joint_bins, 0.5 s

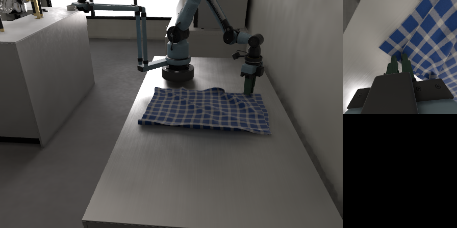R joints -14 27 142 0 90 4, 359 86 21, 0 -1 -100, 17 -99 1, 14. Camera 1011 -885 540, -67 56 -49, 64 77 0

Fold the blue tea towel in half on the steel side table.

133 128 128 128 128 123 7
